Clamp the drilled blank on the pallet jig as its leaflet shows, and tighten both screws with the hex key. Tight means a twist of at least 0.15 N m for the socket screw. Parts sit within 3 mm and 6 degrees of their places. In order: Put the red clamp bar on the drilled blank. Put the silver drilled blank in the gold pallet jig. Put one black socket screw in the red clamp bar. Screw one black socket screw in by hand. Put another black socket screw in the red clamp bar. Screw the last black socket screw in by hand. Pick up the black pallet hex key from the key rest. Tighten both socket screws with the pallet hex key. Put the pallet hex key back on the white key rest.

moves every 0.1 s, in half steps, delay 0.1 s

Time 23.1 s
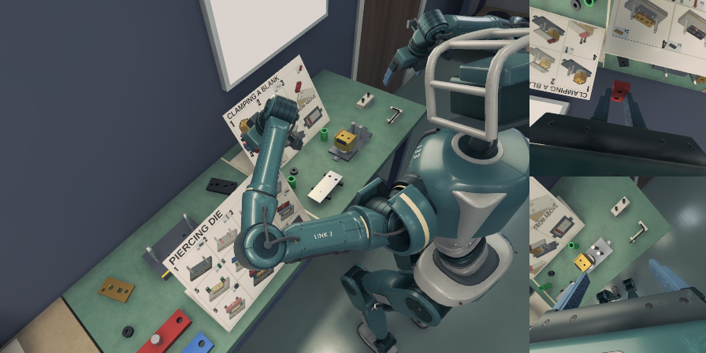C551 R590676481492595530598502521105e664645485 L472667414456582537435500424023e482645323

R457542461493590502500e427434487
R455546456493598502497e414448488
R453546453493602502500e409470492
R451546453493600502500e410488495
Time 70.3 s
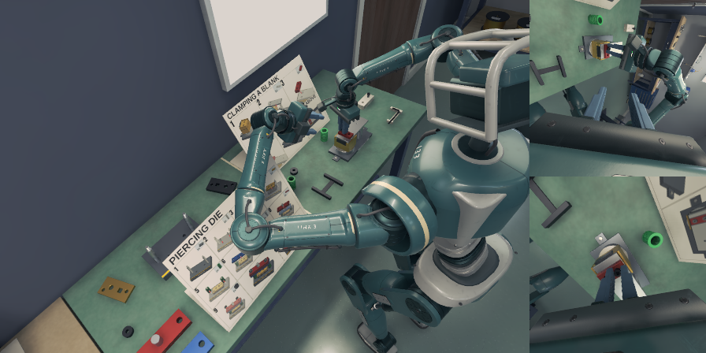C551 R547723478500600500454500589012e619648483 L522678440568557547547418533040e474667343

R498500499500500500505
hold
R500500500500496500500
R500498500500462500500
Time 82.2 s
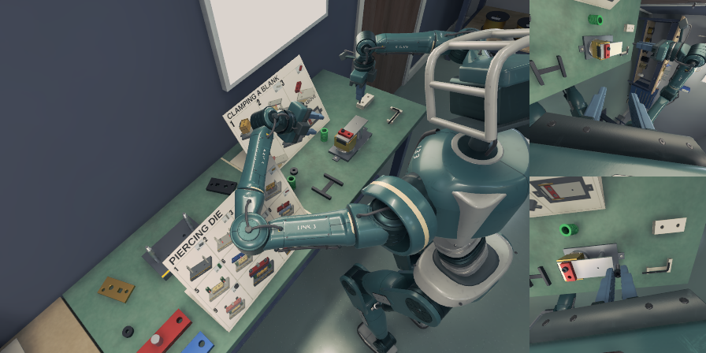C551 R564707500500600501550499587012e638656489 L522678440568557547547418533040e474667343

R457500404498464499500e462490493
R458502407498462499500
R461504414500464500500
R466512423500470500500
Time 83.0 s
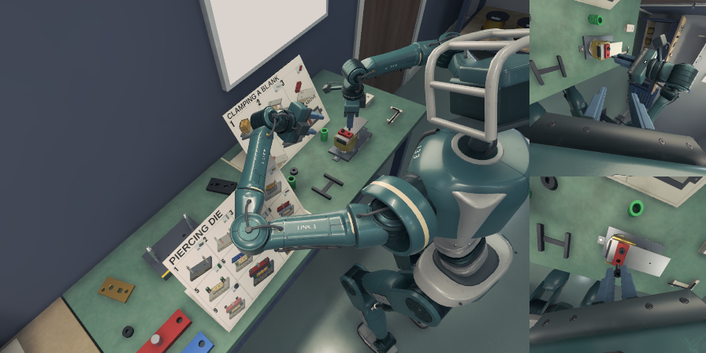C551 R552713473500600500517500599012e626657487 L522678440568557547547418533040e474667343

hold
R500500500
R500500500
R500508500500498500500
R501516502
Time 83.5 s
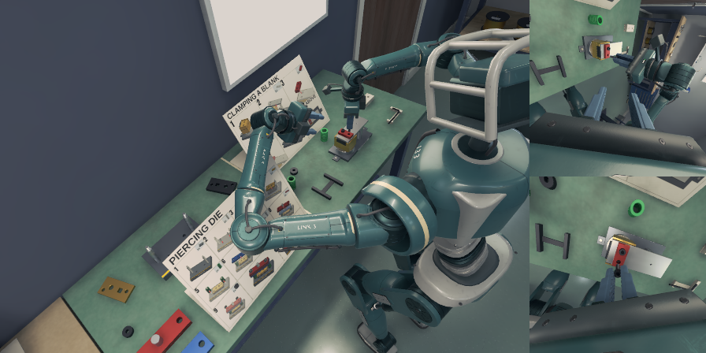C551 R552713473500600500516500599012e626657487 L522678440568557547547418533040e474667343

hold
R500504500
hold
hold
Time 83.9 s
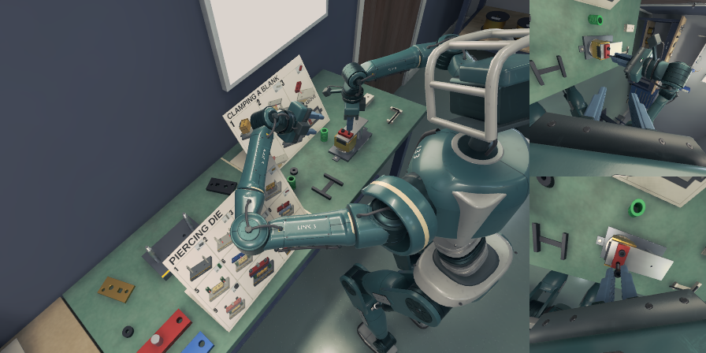C551 R552715473500600500516500599012e626658487 L522678440568557547547418533040e474667343

R500502500
R500506500
R500510500
R500510500
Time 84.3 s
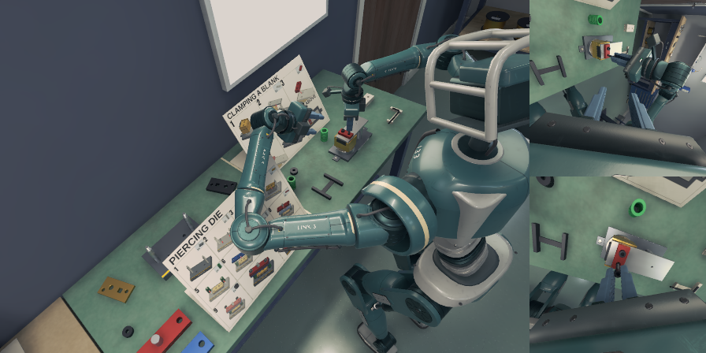C551 R552716473500600500516500599012e625659487 L522678440568557547547418533040e474667343

R500510500
R500510500
R500510500
R501510498
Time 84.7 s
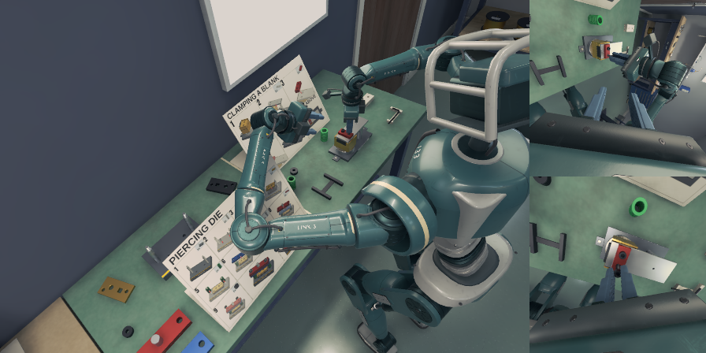C551 R552718473500600500516500599012e625660488 L522678440568557547547418533040e474667343

R501512498
R500512500
R500510500
R500510500
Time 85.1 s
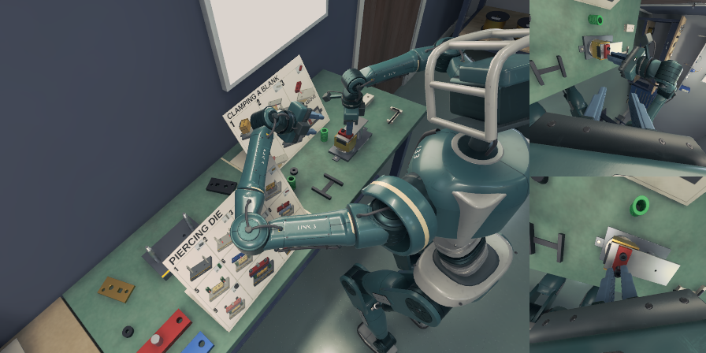C551 R552721473500600500516500599012e625661488 L522678440568557547547418533040e474667343

R500510500
R500512500
R500510500
hold
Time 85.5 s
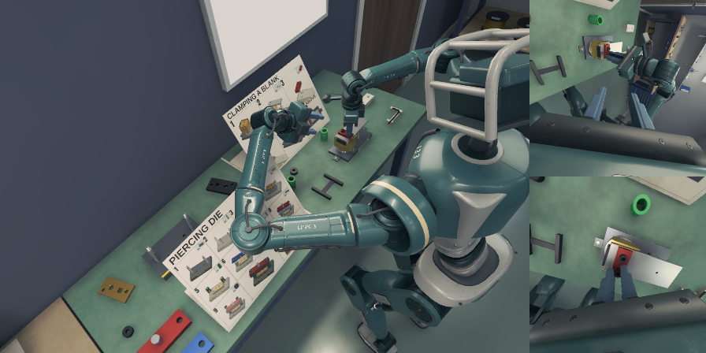C551 R552722473500600500516500599012e625662488 L522678440568557547547418533040e474667343

R500508500
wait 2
R500506500500546500500e496494499
R500502500502590501500
R500502500502612501500
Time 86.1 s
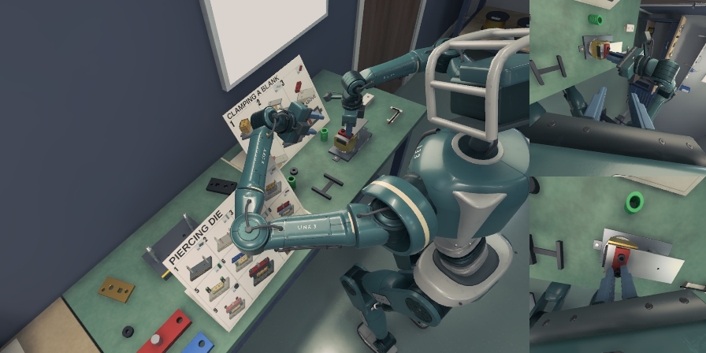C551 R552722474500600500554500584012e625661488 L522678440568557547547418533040e474667343

R499502498500614500500
R499502498501614498500
R499502498501614498500e497488497
R499502498502614501500
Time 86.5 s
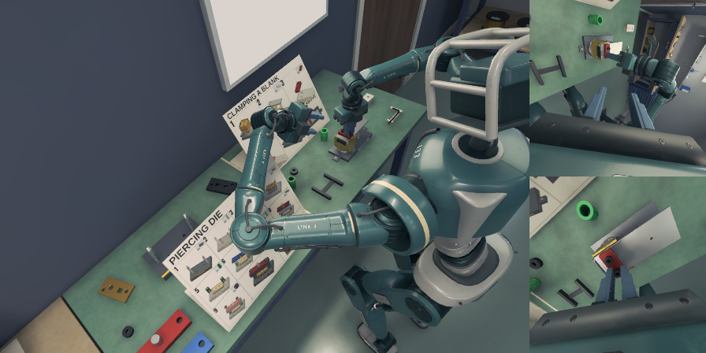C551 R552722474500600500596500528012e625659487 L522678440568557547547418533040e474667343

R499502498502614501500
R499502498500614500500
R497502497500614500500
R496502499500614500500e497488497
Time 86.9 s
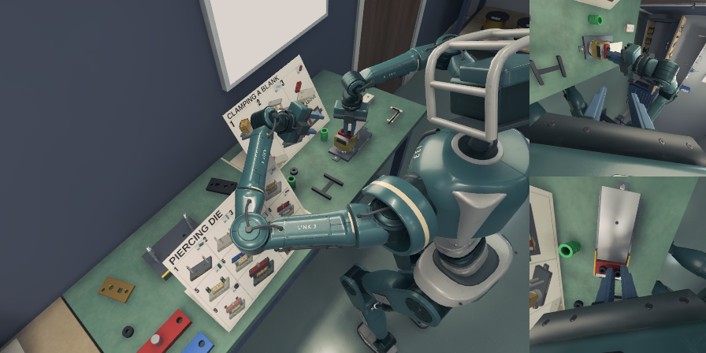C551 R552722474501600500581500441012e625658487 L522677440568557547547418533040e474667343

R496502499502614501500
R496502499502614501500
R496502499501614502500
R496502499501614502500
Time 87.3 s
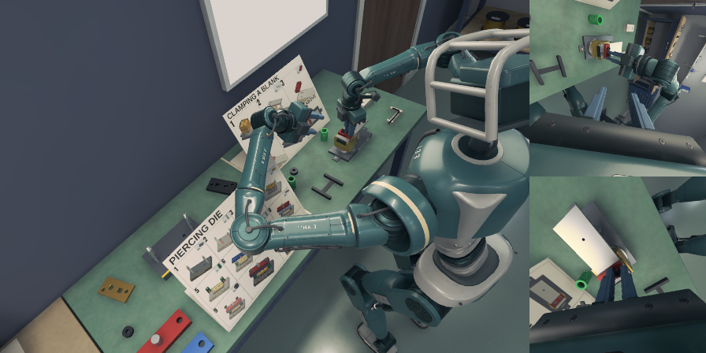C551 R552722473501600500523500403012e625656487 L522678440568557547547418533040e474667343

R496502501502614501500e495488496
R496502501502616501500
R496502501502614501500
R496502501502614501500
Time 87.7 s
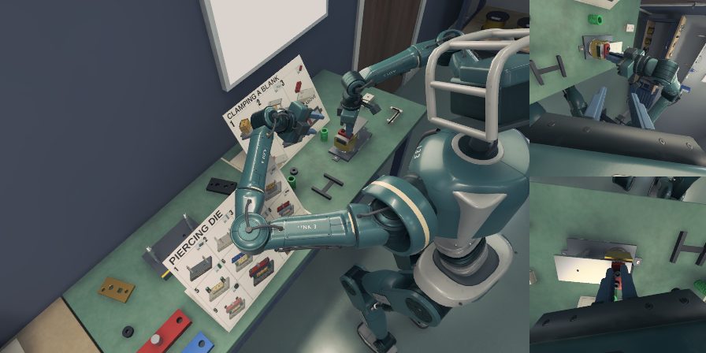C551 R552722473501600500444500417012e624654486 L522678440568557547547418533040e474667343

R496502501502614501500e495482494
R497502503504614501500
R497502503504606501500
R497502503502570501500
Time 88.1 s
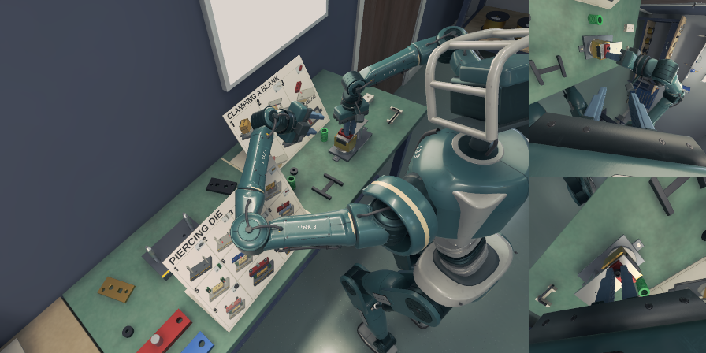C551 R552722473500600500402500482012e624650485 L522678440568557547547418533040e474667343

hold
hold
hold
R500500500500500500500
hold
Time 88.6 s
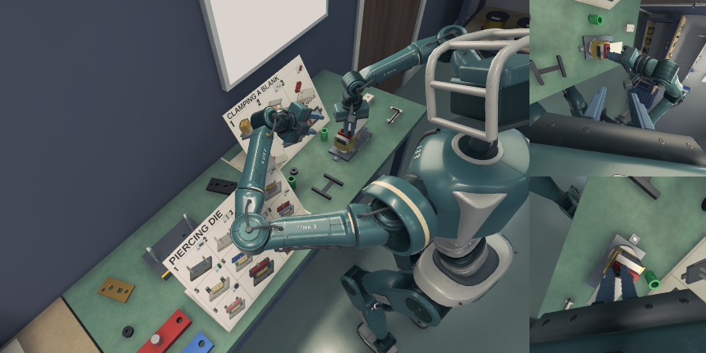C551 R552722473500600500400500494012e624650485 L522678440568557547547418533040e474667343

hold
hold
R500500500500500500510
R500500500500500500505
hold
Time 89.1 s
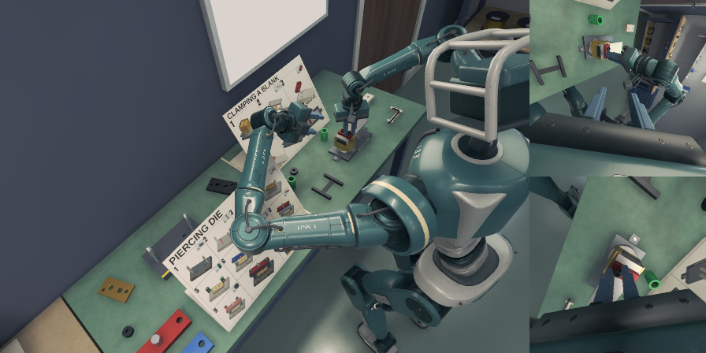C551 R552722473500600500400500494017e624650485 L522678440568557547547418533040e474667343

hold
R499498502500492500500
R499490502500470500500
R499488502500442500500
R500492500500414500500
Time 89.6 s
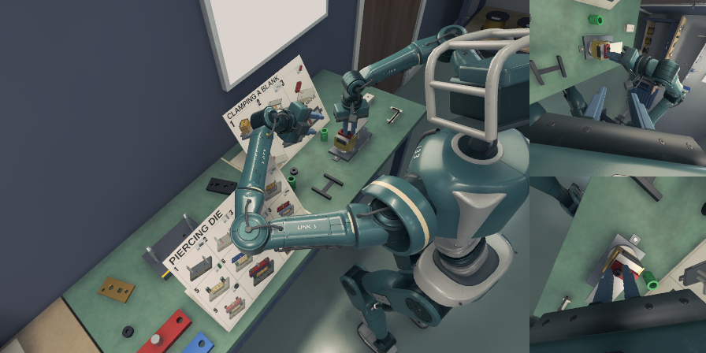C551 R552721473500600500402500479017e624650485 L522678440568557547547418533040e474667343

R500498500500394500500
R500500500498386499500
R498500499498384499500
R500500500498384499500e501508502
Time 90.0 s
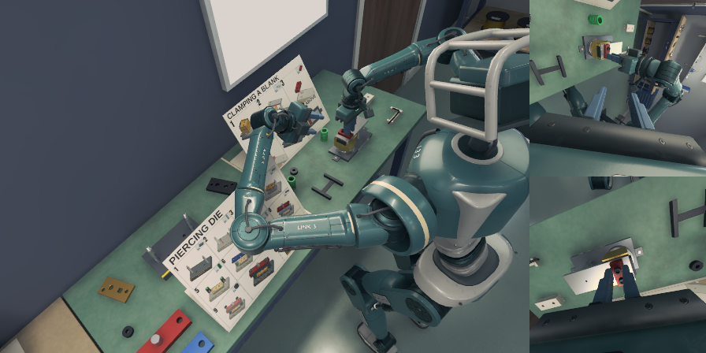C551 R552721474500600500443500418017e625653486 L522678440568557547547418533040e474667343

R500500500499384502500
R500500500499384502500
R500502500498382499500
R500500500498384499500
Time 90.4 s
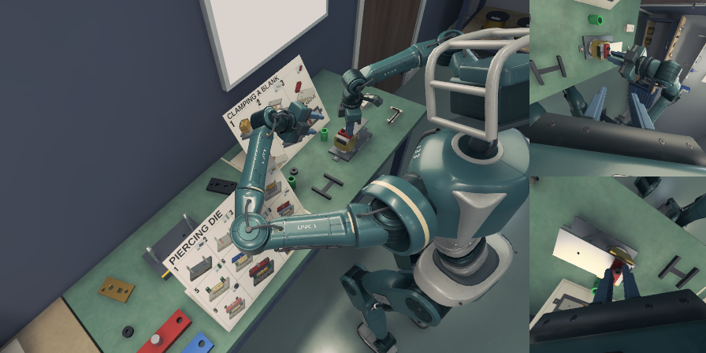C551 R552721473500600500523500403017e625656487 L522678440568557547547418533040e474667343

R500500500500384500500
R500500500500384500500
R500500500498382499500e500502500
R500500500498384499500
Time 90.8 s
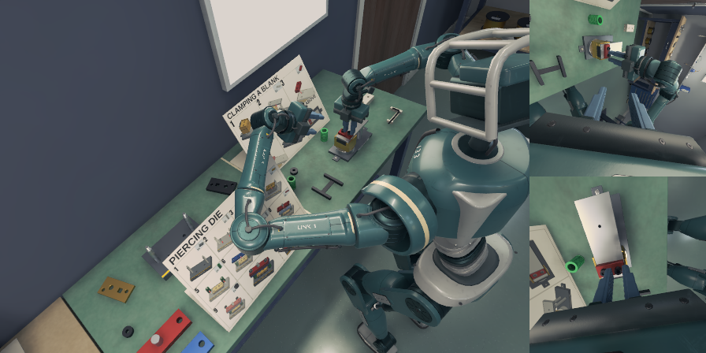C551 R552721474500600500592500462017e625658487 L522678440568557547547418533040e474667343

R500500500498384499500
R500500500498386499500
R500500500500384500500
R500504500500384500500
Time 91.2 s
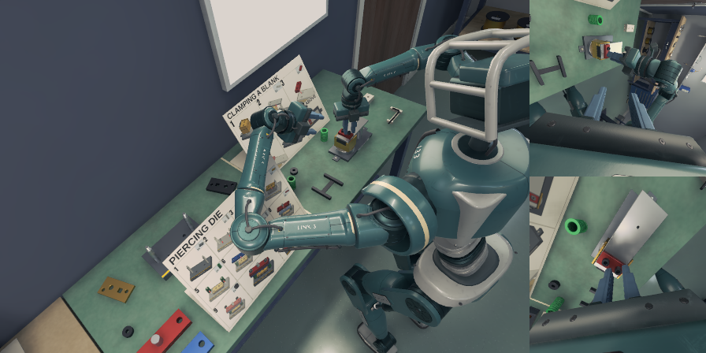C551 R552721474500600500590500543017e625660487 L522678440568557547547418533040e474667343

R500506500498384499500
R500506500498384499500e502504501
R500506500498392499500
R500502500500414500500
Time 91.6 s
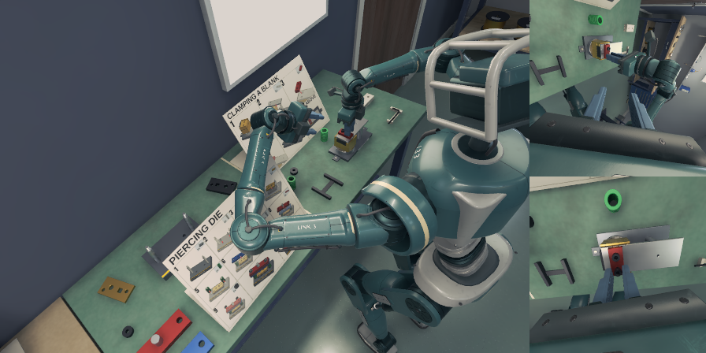C551 R552722474500600500539500592017e625661488 L522678440568557547547418533040e474667343

R500502500500442500494
R500500500500470500500
hold
hold
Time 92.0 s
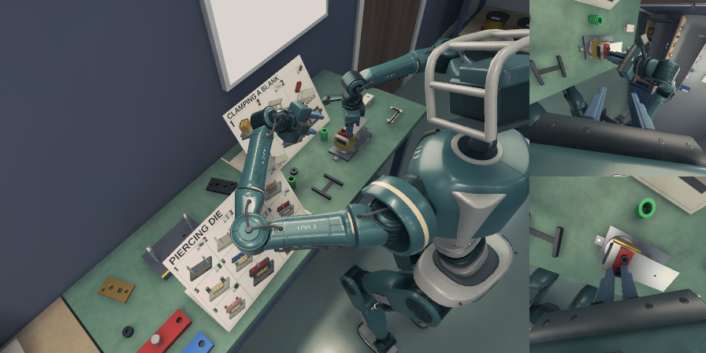C551 R552722473500600500504500600012e625662488 L522678440568557547547418533040e474667343

R500500500500518500500
R500500500500560500500
R500500500502598501500
R500500500502614501500
